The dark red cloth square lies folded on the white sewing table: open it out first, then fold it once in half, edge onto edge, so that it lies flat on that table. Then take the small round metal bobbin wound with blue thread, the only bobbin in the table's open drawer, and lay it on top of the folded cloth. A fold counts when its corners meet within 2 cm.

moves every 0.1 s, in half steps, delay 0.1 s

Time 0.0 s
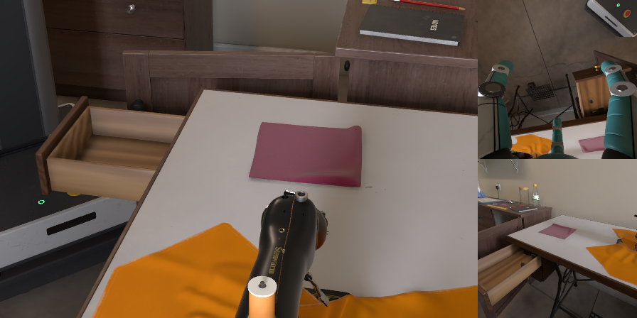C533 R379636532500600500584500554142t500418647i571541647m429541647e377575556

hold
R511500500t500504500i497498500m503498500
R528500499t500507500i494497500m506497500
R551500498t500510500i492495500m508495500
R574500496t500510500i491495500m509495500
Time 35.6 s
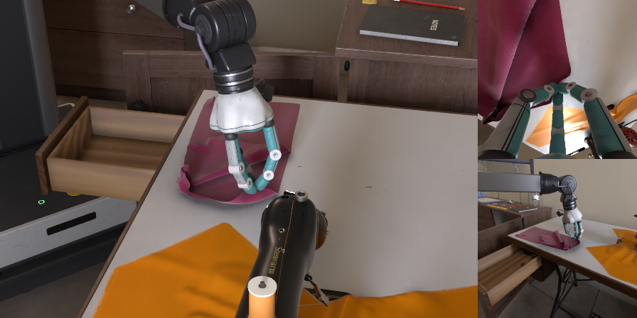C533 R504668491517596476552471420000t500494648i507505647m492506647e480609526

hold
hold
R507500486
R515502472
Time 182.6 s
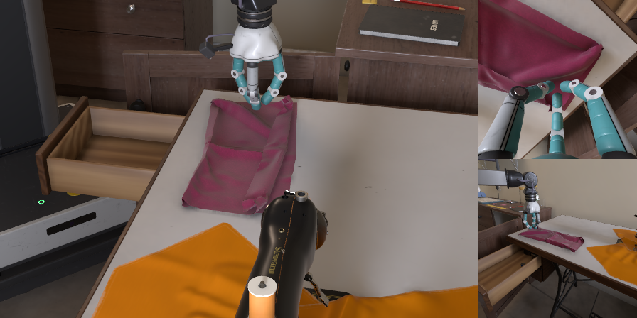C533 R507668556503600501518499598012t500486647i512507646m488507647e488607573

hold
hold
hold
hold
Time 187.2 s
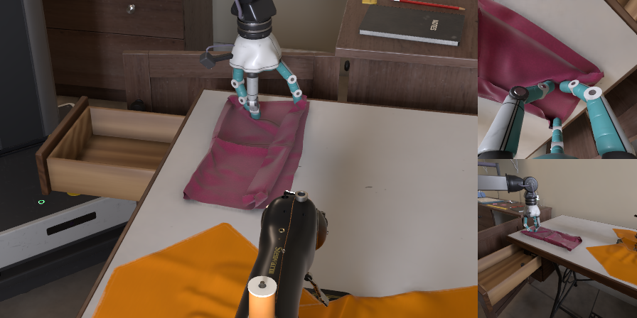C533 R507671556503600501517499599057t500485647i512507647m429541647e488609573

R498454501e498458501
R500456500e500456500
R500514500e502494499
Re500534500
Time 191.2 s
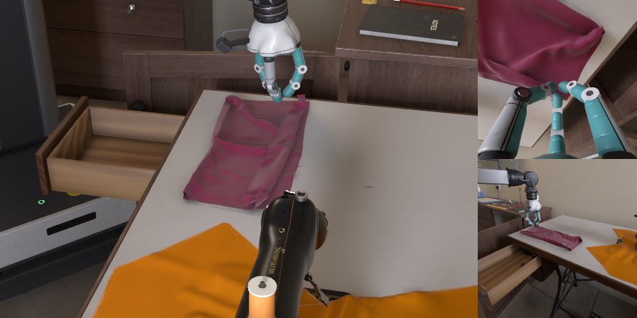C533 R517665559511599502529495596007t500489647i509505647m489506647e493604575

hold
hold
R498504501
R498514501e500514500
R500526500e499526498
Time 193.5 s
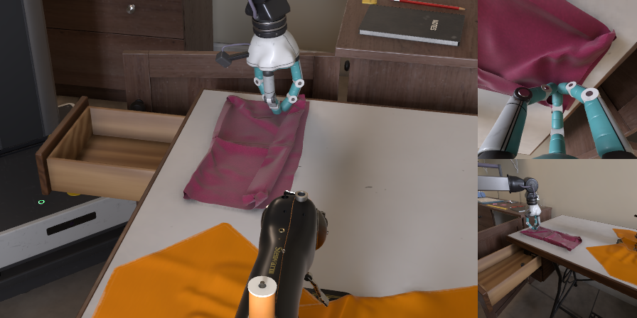C533 R517672559511599502529495596003t500491646i508505646m491506647e493611575

Ri503501501
Rm493504499
hold
Rm485508505
Rm484509505
Rm483509504
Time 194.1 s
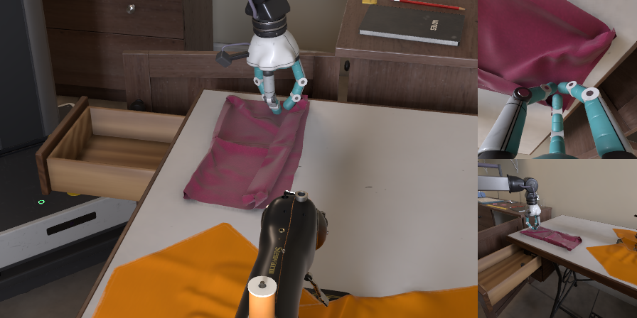C533 R517672559511599502529495596012t500491646i508505646m480511649e493611575

Rm483510503
Rm483510502
Rm483510501
Rm483510500
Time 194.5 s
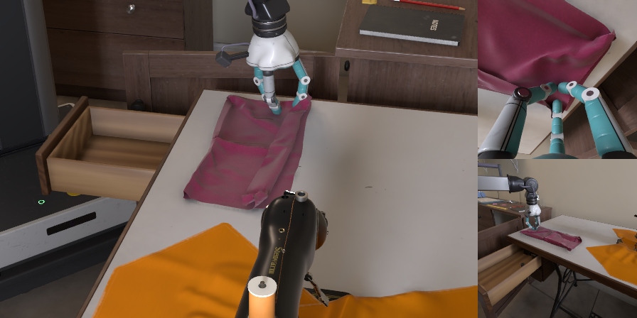C533 R517672559511599502529495596023t500491646i508505646m466520652e492611575

Rm483510499
Rm483510498
Rm483510496
Rm486508496
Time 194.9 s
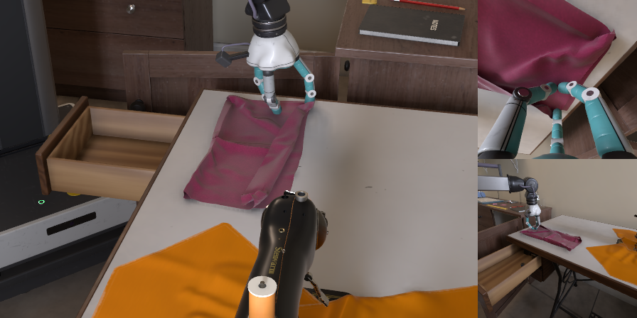C533 R517672559511599502529495596040t500491646i508505646m444532651e493611575

Rm490506497
Rm493504498
Rm495503499
hold
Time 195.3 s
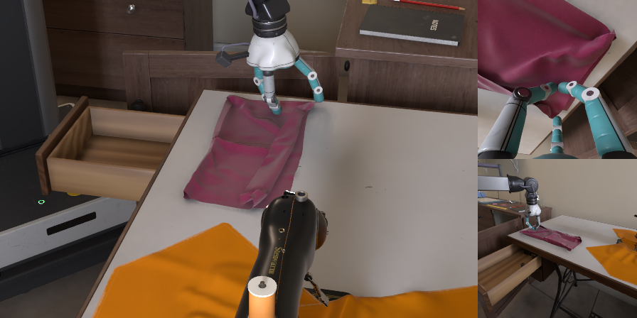C533 R517672559511599502529495596049t500491646i508505646m432539647e493611575

hold
hold
hold
hold
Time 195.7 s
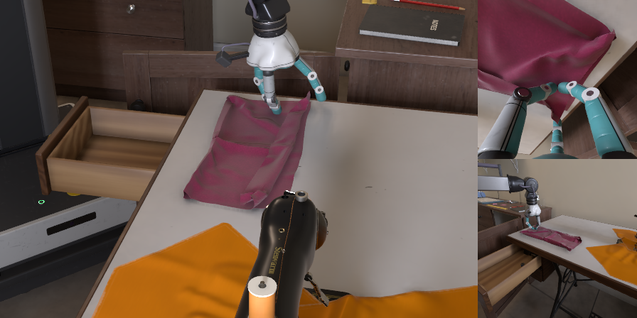C533 R517672559511599502529495596052t500491646i508505646m429541647e493611575

hold
hold
R500498500
R500488500e500488500
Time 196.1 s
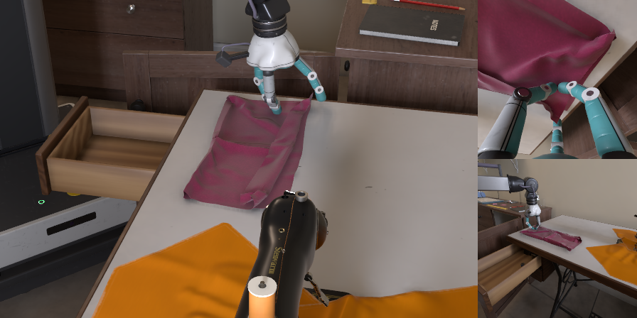C533 R517672559511599502529495596052t500491646i508505646m429541647e493611575

R500472500e500472500
R500460500e500460500
R500460500e500460500
R500514500e504498500
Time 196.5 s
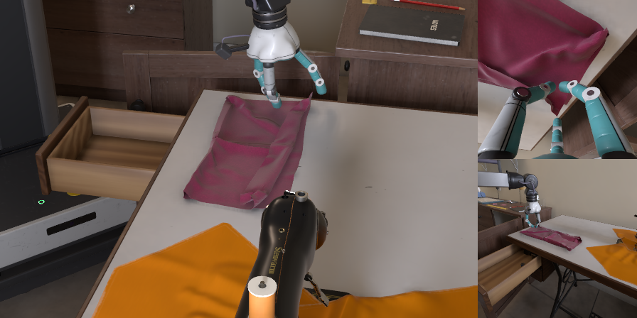C533 R517667559511599502529495596055t500488647i510506647m429541647e493606575

R500530500e500530500
hold
hold
hold
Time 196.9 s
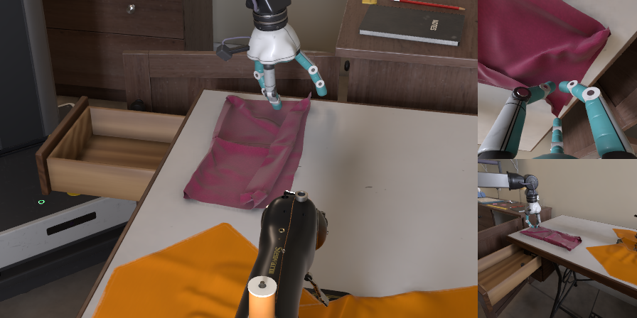C533 R517669559511599502529495596055t500488647i510506647m429541647e493608575

R500496500
R500486500e500486500
R500474500e500474500
R500470500e500470500
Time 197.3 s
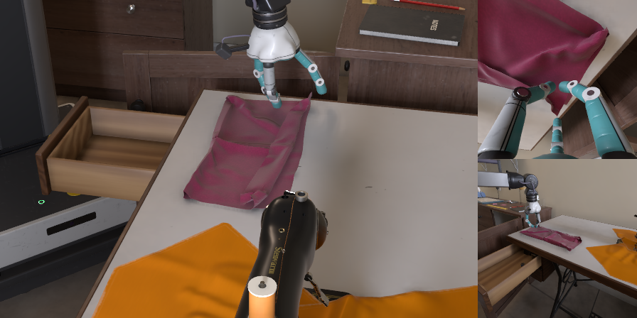C533 R517667559511599502529495596055t500488647i510506647m429541647e493605575

R500478500e500478500
hold
hold
hold
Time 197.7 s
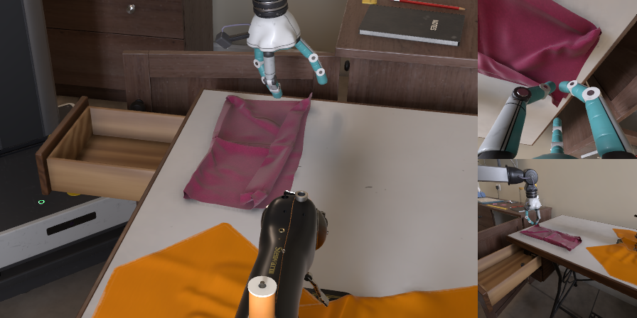C533 R517663559511599502529495596055t500488647i510506647m429541647e493602575

R498500496500514500500t500501500i499500500m503498500
R498500490501530502500m506496500
R497500488501534502500m508495500
R497500488501534502500m509495500
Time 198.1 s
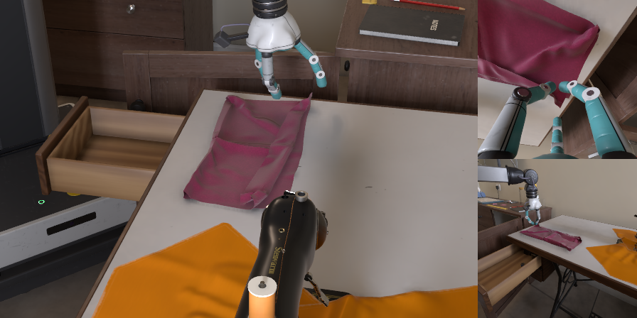C533 R517663558511599501542495591050t500489647i510506647m434538647e493602575

R497500488500536500500m509495500
R499500487500536500500m509495500
R500500489500534500500m509495500
R500500489500534500500m509495500
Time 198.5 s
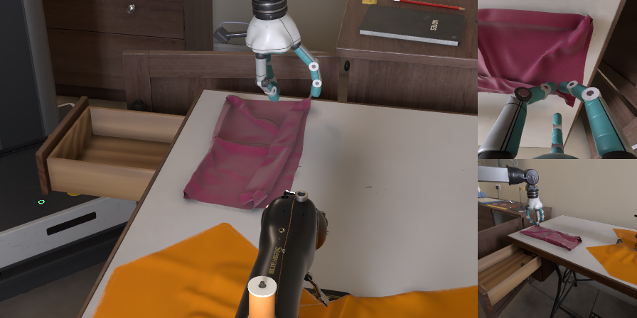C533 R516663556510599498564495576041t500489647i510506647m445532647e493602574

R497500488500536500500m509495500
R497500488500536500500m510495500
R498500490500534500500m510494500
R498500490500530500500m510494500
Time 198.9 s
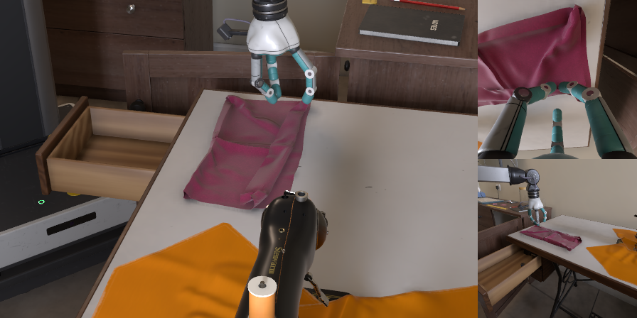C533 R516663553509599496582495557032t500489647i510506647m456525647e493602573

R500500494500518500500m510494500
Rm510494500
R500500500m510494500
R500500500500500500500m510494500
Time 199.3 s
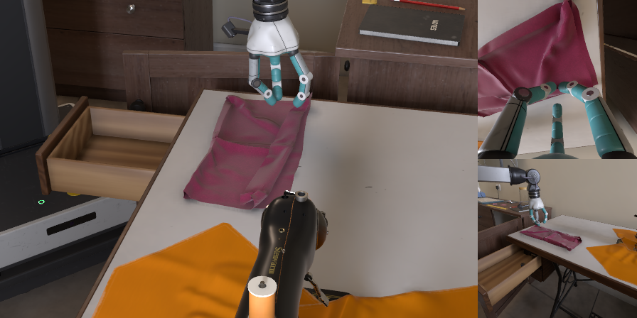C533 R516663552509599495588495547023t500489647i510506647m468518647e493602573

Rm510494500
R500506500m510494500e498508501
R500522500m510494500e498522501
R500536500m510494500e498536501
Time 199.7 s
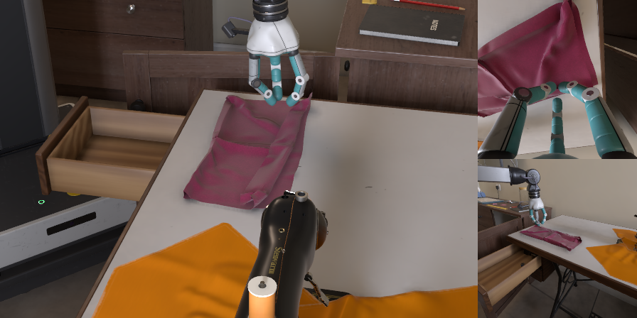C533 R516664552509599495588495547014t500489647i510506647m480511647e493604573

R500538500t500501499i499499499m503498499e498538501
R500526500t500500499i500500499m501499499e498528501
Rm505498500e498512501
Rm505497500
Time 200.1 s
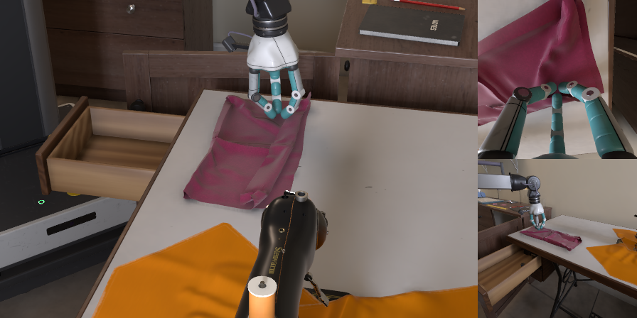C533 R516671552509599495588495547009t500489646i509505646m486508647e493610573

Ri500500501
R500500500
hold
hold
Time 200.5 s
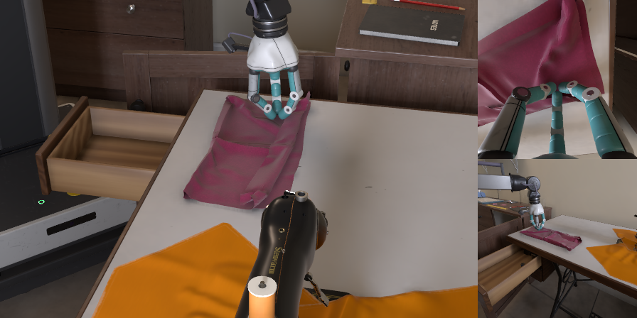C533 R516671552509599495588495547006t500489646i510506647m490505647e493610573

R500502500
R500504500
R500504500
R500506500
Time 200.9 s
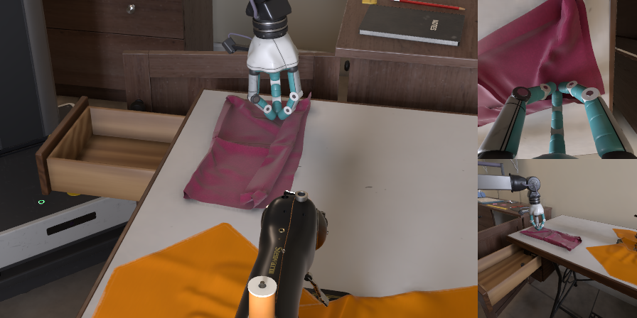C533 R516671552509599495588495547006t500489646i509505647m491505647e493610573

R498508501
R500508500
R499510498t500500501
R502500499t500499502e500498500
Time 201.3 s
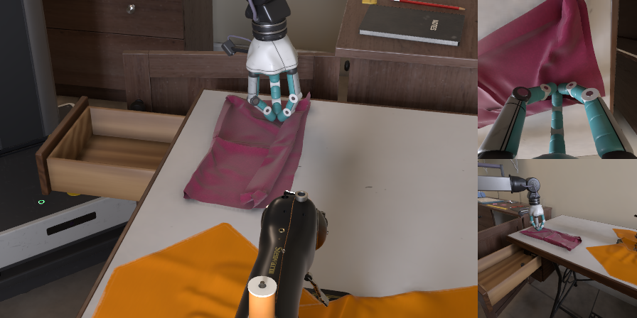C533 R516672552509599495588495547003t500491645i507505645m491505646e493612573

Rt500497503i504500502
Rm500501501
Rt500496502
Rt500495502i504500501
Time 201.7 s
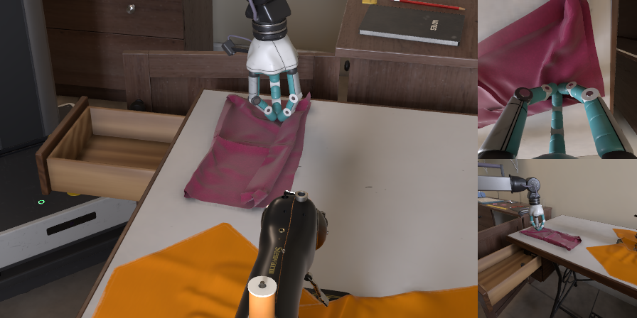C533 R516672552509599495588495547003t500492646i508505646m491505647e493611573

Ri504500502m496502500
Rm493504500
Rm491505501
Rm487507503
Rm486508503
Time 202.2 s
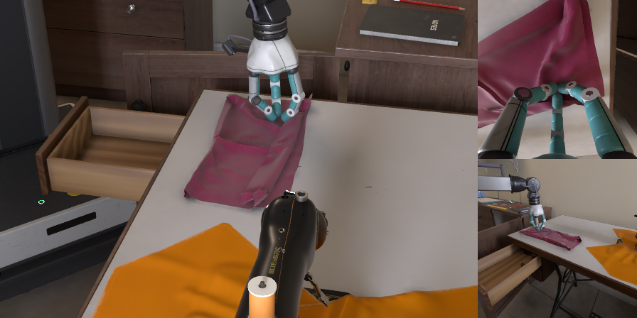C533 R516672552509599495588495547010t500491646i508504646m482510648e493611573

Rm486508502
Rm487508501
Rm487508501
Rm487508500
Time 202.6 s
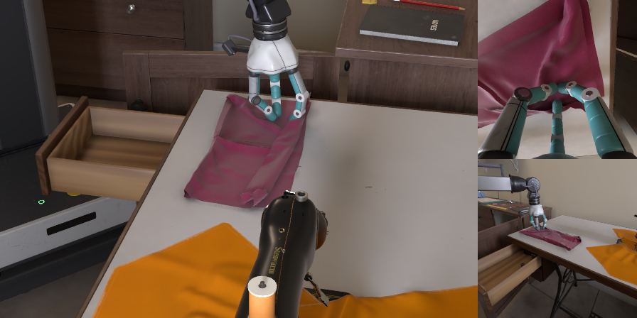C533 R516672552509599495588495547022t500491646i508504646m467519650e493611573

Rm487507499
Rm488507498
Rm488507498
Rm488507497
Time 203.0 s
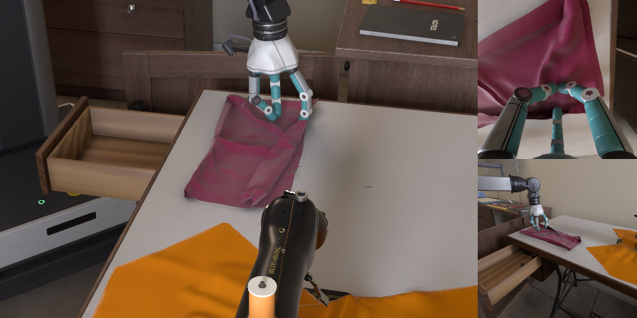C533 R516672552509599495588495547033t500491646i508504646m452528649e493611573

hold
hold
hold
hold
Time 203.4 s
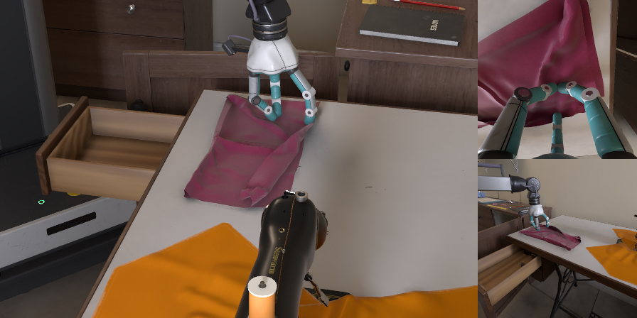C533 R516672552509599495588495547039t500491646i508504646m444533646e493611573

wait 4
R499492498e499490498
R499476498e499476498
R499460498e500462500
R500456500e500458500
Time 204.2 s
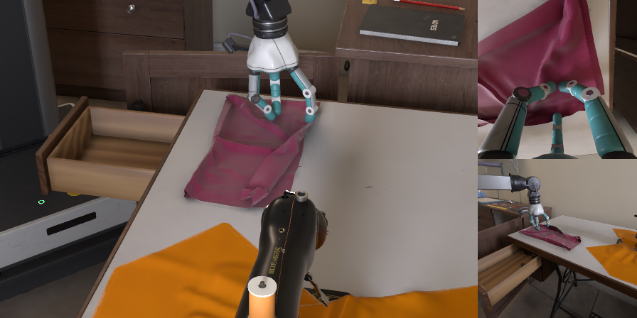C533 R516669552509599495588495547044t500487648i511505648m444533646e493607573

R500500500e502494499
Re500518500
hold
hold
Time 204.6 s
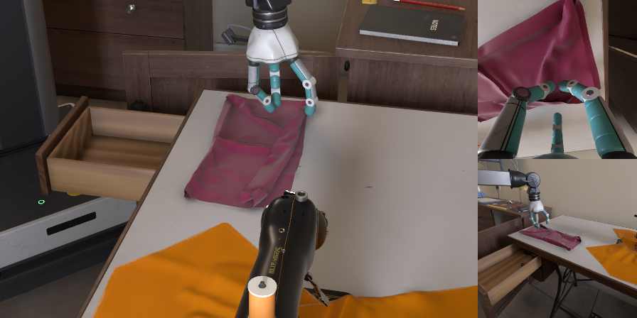C533 R516668552509599495588495547044t500487648i511505648m443533646e493606573

hold
hold
R500496500
R500488500e500488500
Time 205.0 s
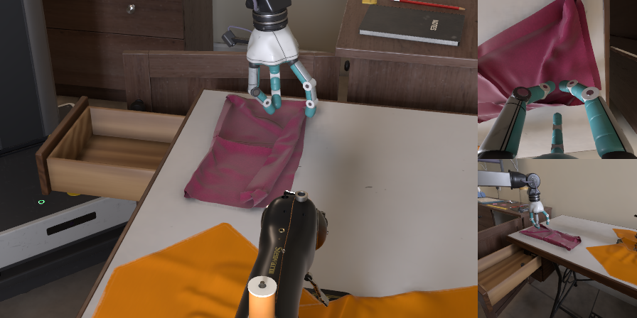C533 R516668552509599495588495547044t500487648i511505648m443533646e493606573

R500476500e500476500
R500472500e500472500
R500480500e500480500
hold
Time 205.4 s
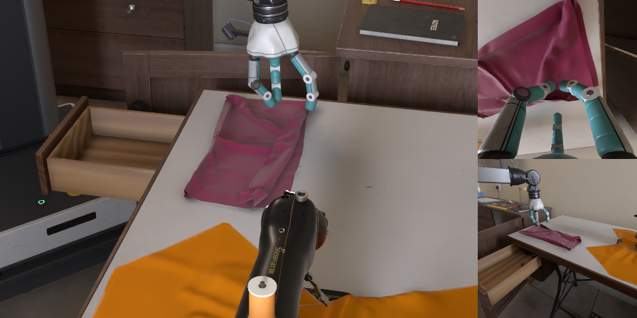C533 R516663552509599495588495547044t500487648i511505648m443533646e493602573

hold
R499500498t500502499i498500499m501499500
R495500487500498500500m504498500
R492500475500496500500m507496500
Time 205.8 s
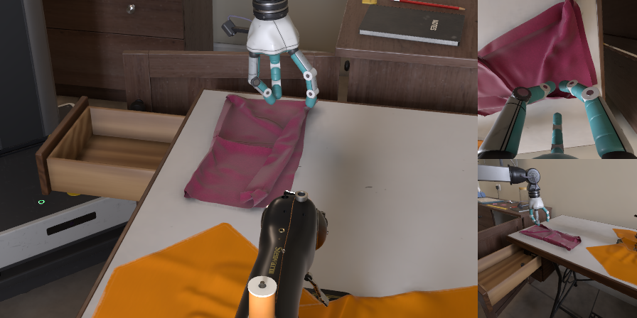C533 R516663552509599495588495547043t500488647i511505647m444532646e493602573

R491500467501494502500m509495500
R490500465501494502500m510494501
R490500465500494500500m510494501
R489500468500492500500m510494500
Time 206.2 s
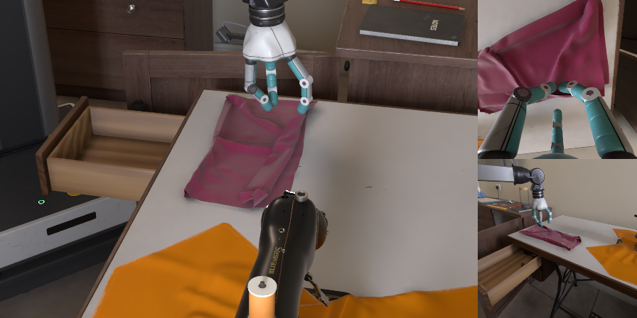C533 R513663544508600495586495552033t500489647i510505647m456526647e492602565

R489500468500494500500m510494500
R490500465500494500500m510494500
R491500467500494500500m510494500
R491500467501494502500m510494500
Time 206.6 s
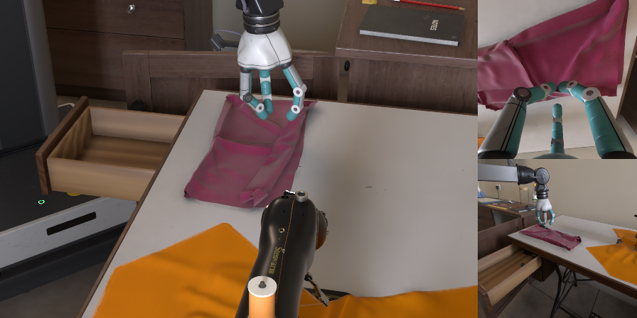C533 R511663537508600496583495556024t500489647i510505647m468519647e490602558

R491500467501494502500m510494500
R492500471500494500500m510494500
R496500484m510494500
R498500494m510494500
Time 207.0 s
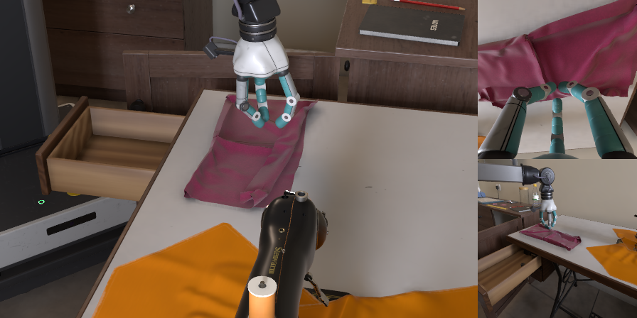C533 R510663531508600497581495559016t500489647i510505647m478513647e489602552

Rm510494500
Rt500503499i497499498m503499498
Rt500501500i499500500m502499499
R501510502m503498500e501510502
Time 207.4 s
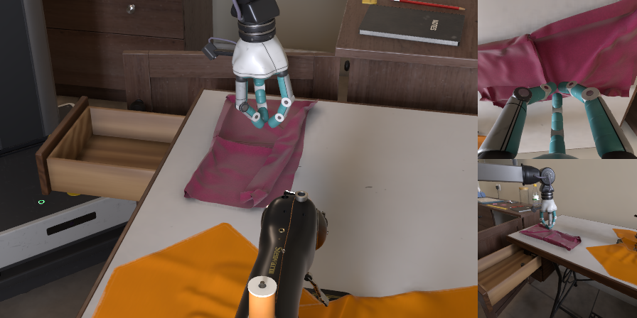C533 R510663531508600497581495559007t500491646i508505646m487508646e489602552

R501526502t500501499i498499499m503498499e501526502
R500540500t500499500i501500500m504498500e501538502
R500538500m502499500e500538500
R500526500e500526500
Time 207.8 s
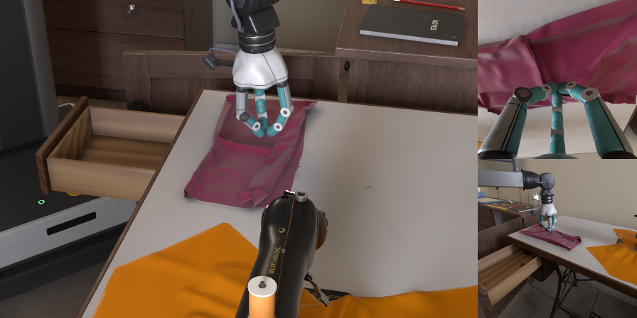C533 R510670531508600497581495559005t500490646i509505646m490506646e489608552

R500510500i500501500
hold
hold
hold
